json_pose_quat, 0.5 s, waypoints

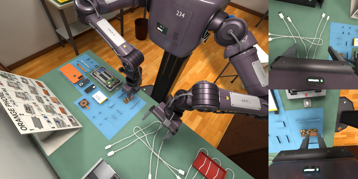R 359 -4 37, 1 0 -100, -100 -2 -1, 30. L 451 224 125, 40 -15 -91, -3 -99 15, 110. Base. Camera 676 269 719, -43 -35 -83, -69 72 6
{"right": {"position": [0.359, -0.004, 0.037], "rotation": [0.002, -0.715, 0.699, -0.003], "gripper": 0.030}, "left": {"position": [0.451, 0.224, 0.125], "rotation": [0.079, 0.976, 0.001, 0.202], "gripper": 0.110}, "base": [0.000, 0.000, 0.000]}

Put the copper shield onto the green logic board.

{"right": {"position": [0.359, -0.003, 0.016]}, "left": {"rotation": [0.078, 0.976, 0.001, 0.202]}}
